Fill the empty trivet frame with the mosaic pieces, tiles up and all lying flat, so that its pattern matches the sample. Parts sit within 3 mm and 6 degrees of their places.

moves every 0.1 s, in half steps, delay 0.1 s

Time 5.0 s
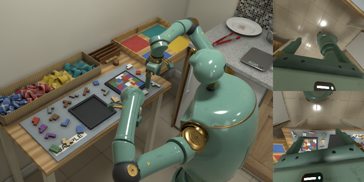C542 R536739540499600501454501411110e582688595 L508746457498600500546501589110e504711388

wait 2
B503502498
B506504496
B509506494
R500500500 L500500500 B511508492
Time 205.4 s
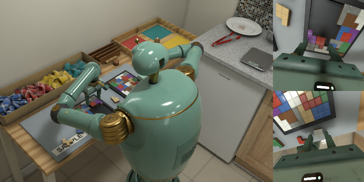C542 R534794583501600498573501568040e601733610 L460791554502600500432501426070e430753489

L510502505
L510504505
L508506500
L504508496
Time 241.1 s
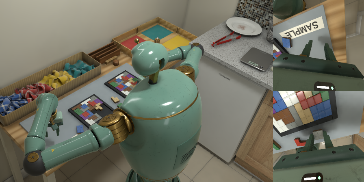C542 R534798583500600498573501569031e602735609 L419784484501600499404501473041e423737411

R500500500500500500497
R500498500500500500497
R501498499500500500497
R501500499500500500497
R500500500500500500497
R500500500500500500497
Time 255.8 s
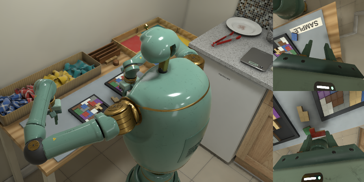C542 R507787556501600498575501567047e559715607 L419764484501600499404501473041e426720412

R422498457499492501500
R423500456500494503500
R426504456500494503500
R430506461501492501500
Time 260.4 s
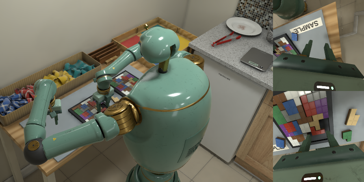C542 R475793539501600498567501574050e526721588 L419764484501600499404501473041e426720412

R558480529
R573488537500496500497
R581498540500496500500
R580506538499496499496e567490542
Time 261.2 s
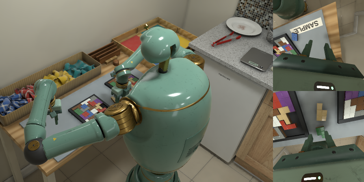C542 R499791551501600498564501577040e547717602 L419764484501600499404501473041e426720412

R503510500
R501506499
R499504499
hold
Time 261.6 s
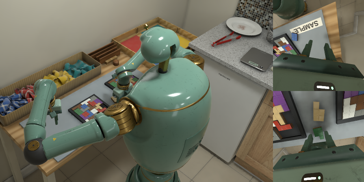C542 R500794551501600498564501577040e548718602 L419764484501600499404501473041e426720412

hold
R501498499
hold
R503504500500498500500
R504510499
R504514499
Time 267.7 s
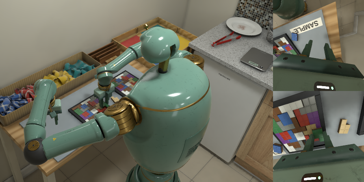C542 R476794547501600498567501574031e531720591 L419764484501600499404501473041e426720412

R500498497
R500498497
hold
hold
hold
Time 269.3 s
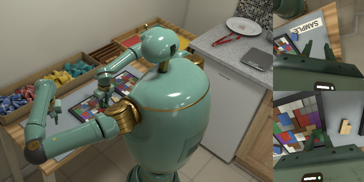C542 R475795547501600498567501574031e530721591 L419764484501600499404501473041e426720412

hold
R501500499500500500515
R501500499500500500507
hold
R500498500500500500497
hold
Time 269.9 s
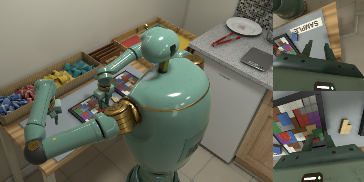C542 R475795547501600498567501574038e530721591 L419764484501600499404501473041e426720412

hold
R501498499
R501494499
R500490500500500500496
R500484500
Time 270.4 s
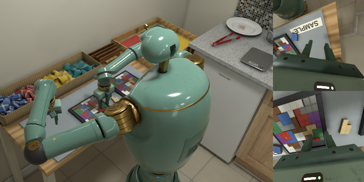C542 R475795547501600498567501574041e530720591 L419764484501600499404501473041e426720412

R500484500
R501486499
R501490499
hold
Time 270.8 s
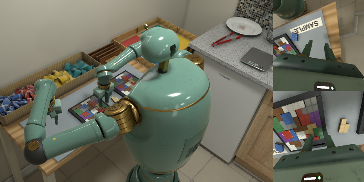C542 R475792547501600498567501574038e530718591 L419764484501600499404501473041e426720412

hold
R500500500
hold
R507496505500502500503
R516490515500506500500
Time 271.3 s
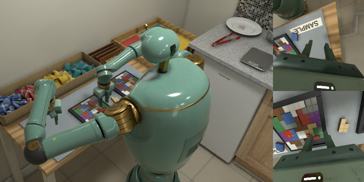C542 R476791547501600498568501574040e530718592 L419764484501600499404501473041e426720412

R530486530500512500500
R540486542500518500500
R547492549500520500500
R550502552500520500500
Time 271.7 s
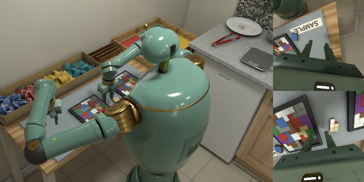C542 R483789555500600498576501566041e539717598 L419764484501600499404501473041e426720412

R544510546500518500500
R535516536500516500500
R521518524501510499500
R511516512
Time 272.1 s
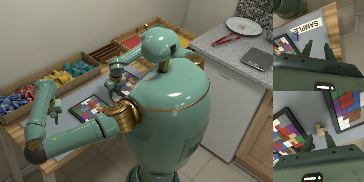C542 R490792563500600498582501557041e549718603 L419764484501600499404501473041e426720412

R503512503
R500508500
R501504499
hold
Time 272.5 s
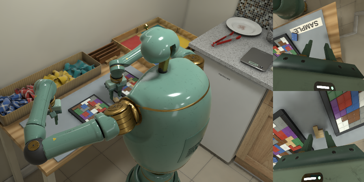C542 R490794564500600498582501557041e549719603 L419764484501600499404501473041e426720412

hold
hold
R501504501
R503510503
R503514503
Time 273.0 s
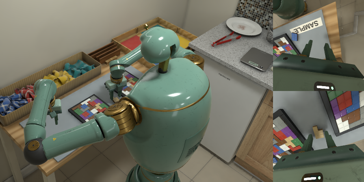C542 R491795564500600498582501557041e549719603 L419764484501600499404501473041e426720412

R501514501
R501512501
R501510501
hold
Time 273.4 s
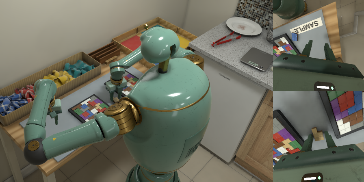C542 R491798564500600498582501557041e549721602 L419764484501600499404501473041e426720412

R501500499
hold
hold
hold
R500500500500500500497
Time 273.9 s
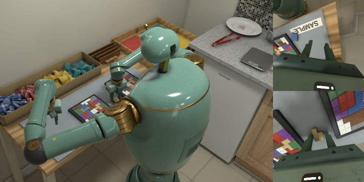C542 R491798564500600498582501557041e549721602 L419764484501600499404501473041e426720412

R500498500
R500498500500500500497
hold
R500498500500500500497
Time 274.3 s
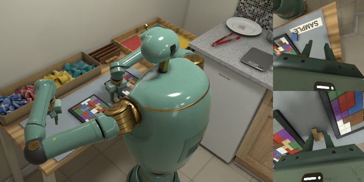C542 R491798564500600498582501557034e549721602 L419764484501600499404501473041e426720412

hold
R501500499500500500497
R501500499
R501500499499500501497
hold
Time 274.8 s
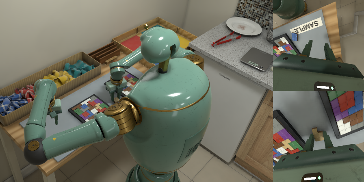C542 R491798564500600498582501557031e549721602 L419764484501600499404501473041e426720412

R500500500500500500497
R500500500500500500497
R500500500500500500497
R500500500500500500497
R501500499500500500497
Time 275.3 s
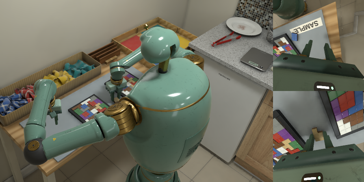C542 R491798564500600498582501557031e549721602 L419764484501600499404501473041e426720412

R501500499500500500497
R500500500500500500497
R500496500
R500490500
R500480500500500500497
R501472499
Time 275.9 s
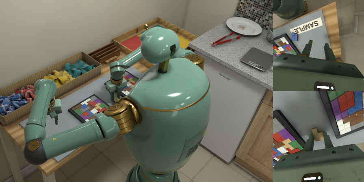C542 R491797564500600498582501557031e549721602 L419764484501600499404501473041e426720412

R499470493
R494470481500496500500
R486474467500492500500
R480478451500490500497
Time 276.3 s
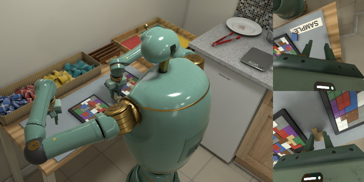C542 R490791563500600498582501557031e548718603 L419764484501600499404501473041e426720412

R475484439500490500497
R473488431500488500497
R474496426500486500497
R474500424500486500500
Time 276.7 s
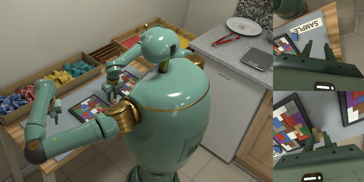C542 R485788551500600498577501564031e539717598 L419764484501600499404501473041e426720412

R477504427500486500497
R477506432499486501500
R479508444499488501500
R481510458499492501500
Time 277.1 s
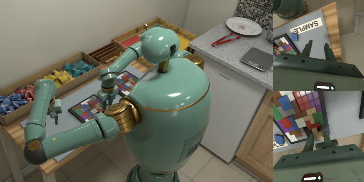C542 R480788536501600498570500571031e527718589 L419764484501600499404501473041e426720412

R489512472
R496512487500498500500
R499510496
R500508497
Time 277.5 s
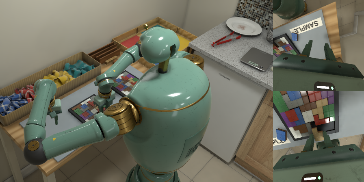C542 R477791529501600498567501574031e523721584 L419764484501600499404501473041e426720412

hold
hold
R501500501
hold
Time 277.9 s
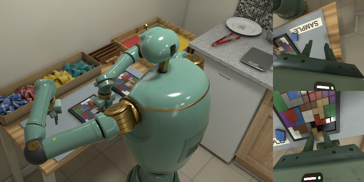C542 R477792529501600498567501574031e523721584 L419764484501600499404501473041e426720412

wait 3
R501502499
R500504497
R500506497
R500506497
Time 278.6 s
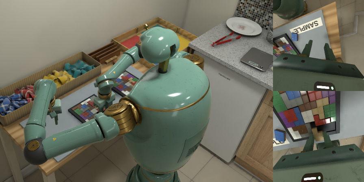C542 R477793529501600498567501574031e523721584 L419764484501600499404501473041e426720412

R499504499
R497502497
hold
hold
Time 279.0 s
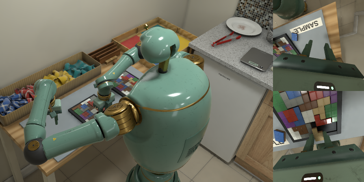C542 R477794529501600498567501574031e522722583 L419764484501600499404501473041e426720412

R500498500500500500497
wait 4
R499498501
R496498504
R494498508
R492500509499500501497
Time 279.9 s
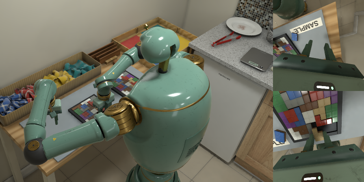C542 R476794529501600498567501574031e522722583 L419764484501600499404501473041e426720412

R491500508
R493500507
R493498507
R494498505
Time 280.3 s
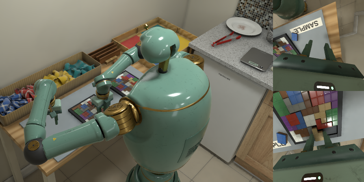C542 R474794531501600498567501574031e523722583 L419764484501600499404501473041e426720412

R496500504
R497500503
hold
hold
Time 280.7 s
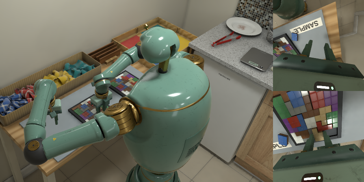C542 R473794532501600498567501574031e522722583 L419764484501600499404501473041e426720412

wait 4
R503502500
R503504500
R503506500
R500506500
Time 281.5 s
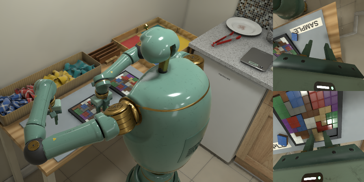C542 R473794532501600498567501574031e523722583 L419764484501600499404501473041e426720412

R500506500
hold
hold
hold
R501498499500500500515
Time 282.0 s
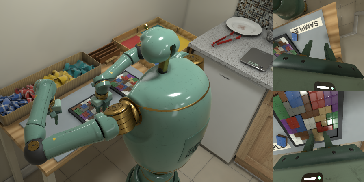C542 R473795532501600498567501574031e523723583 L419764484501600499404501473041e426720412

R501498499500500500507
hold
hold
hold
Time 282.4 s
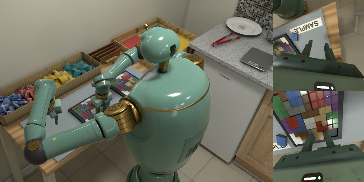C542 R473795532501600498567501574038e523723583 L419764484501600499404501473041e426720412

hold
R500496500
R500494500
R500488500
R501484499
R501482499
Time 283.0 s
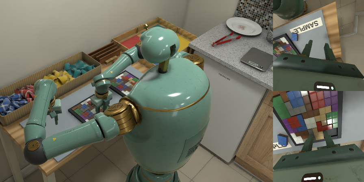C542 R473794532501600498567501574038e523722583 L419764484501600499404501473041e426720412

R503486500
R501490501
hold
hold
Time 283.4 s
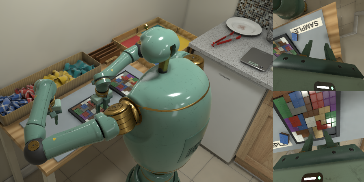C542 R474791532501600498567501574038e523720584 L419764484501600499404501473041e426720412

hold
R509494510500500500540
R520490525500500500540
R530484543501500501540
R538482554500500500530
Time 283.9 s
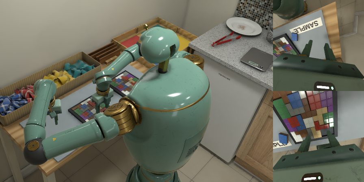C542 R475790534501600498567501574070e525719586 L419764484501600499404501473041e426720412

R545478565
R550474574
R552472577501500499500
R554474575
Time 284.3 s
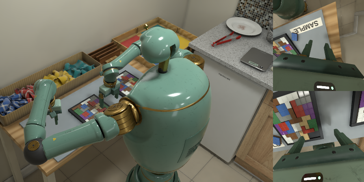C542 R485785550500600498567502574100e540714599 L419764484501600499404501473041e426720412

R552476577
R550474576
R551474578
R550472576
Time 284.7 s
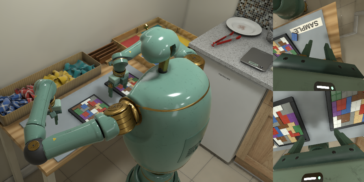C542 R496780566500600498567501574100e557708607 L419764484501600499404501473041e426720412

R551474575
R551474572
R550474574
R548474575
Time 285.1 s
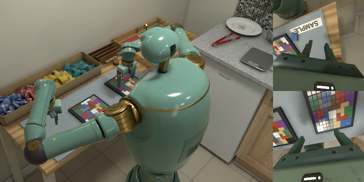C542 R507774581500600498567501574100e574704610 L419764484501600499404501473041e426720412

R550474576
R554474575
R554474575e568480492
R550474576
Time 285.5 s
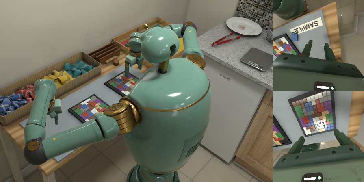C542 R516770595500600498567501574100e586702609 L419764484501600499404501473041e426720412

R544476573
R539480564
R531484550
R522488534
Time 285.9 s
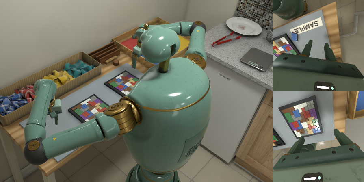C542 R526764612500600498567501574100e598699607 L419764484501600499404501473041e427720412

R513494518
hold
hold
hold
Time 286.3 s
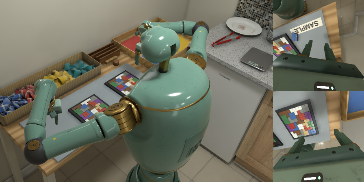C542 R529763615501600498567501574100e600699607 L419764484501600499404501473041e427720412

L509508508
L522520518
L538532530
L549542537500502500500
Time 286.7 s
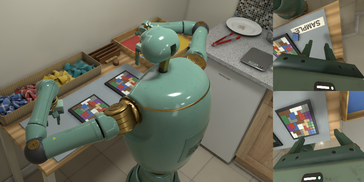C542 R529763615501600498567501574100e600699607 L422767487501600499404501473041e426721413

L559552541
L563556546
R500498500 L565556549
L564552550
